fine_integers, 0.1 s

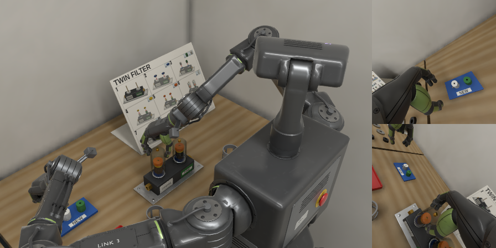R 461 -31 981, 0 0 -100, 90 44 1, 43, tips 15 17 125, 24 75 126, 7 75 126, -10 43 56, -22 41 51. L 528 305 970, 0 0 -100, -99 -17 0, 47, tips 15 -16 124, 24 -78 125, 6 -77 125, -10 -40 66, -22 -39 60. Base. Camera -261 610 1862, 53 -57 -62, -73 -69 1
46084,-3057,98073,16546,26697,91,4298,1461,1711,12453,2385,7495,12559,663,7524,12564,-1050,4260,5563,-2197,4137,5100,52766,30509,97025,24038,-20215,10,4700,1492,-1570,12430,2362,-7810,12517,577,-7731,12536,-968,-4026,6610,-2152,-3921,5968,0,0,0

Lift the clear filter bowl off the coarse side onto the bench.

46049,-3082,101276,16557,26695,91,2792,1572,3033,12251,2322,6887,12459,655,6827,12410,-1072,4287,5518,-2120,4051,5187,52753,30540,97029,24038,-20216,15,4722,1507,-1552,12431,2359,-7816,12515,577,-7747,12541,-973,-4036,6675,-2050,-3925,5929,3,-8,0
